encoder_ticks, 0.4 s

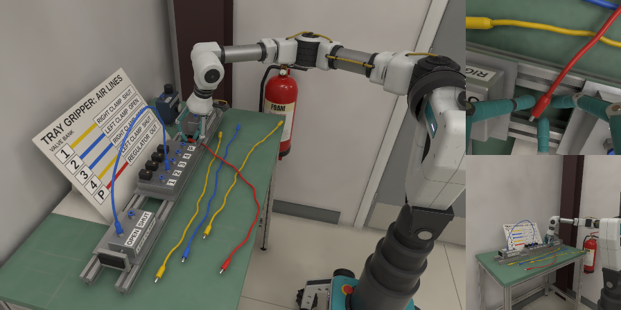R joints 89 33 -82 71 -107 83 143, 726 -158 38, 26 -4 -96, 26 97 3, 23, tips 0 -18 199, 15 9 200, -16 9 199. Torso joints 304. Camera 330 738 740, 21 -76 -62, -96 -27 1
3063,2422,1113,2852,827,2988,3674,23,0,-18,199,15,9,200,-16,9,199,304

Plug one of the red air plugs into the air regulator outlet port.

3062,2422,1112,2853,828,2989,3673,14,0,-14,200,12,6,200,-12,8,200,304
